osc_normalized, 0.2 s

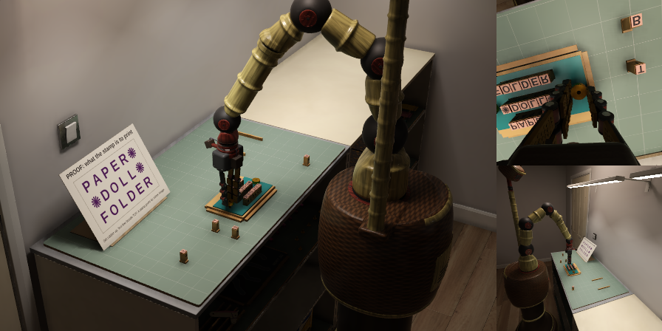R 474 132 978, -1 -1 -100, 21 98 -1, 24. Base. Camera -504 1770 2228, 42 -75 -51, -87 -49 0

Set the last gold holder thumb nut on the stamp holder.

[0.005, -0.002, -0.016, 0.000, 0.000, 0.000, 0.73, 0.000, 0.000, 0.000]
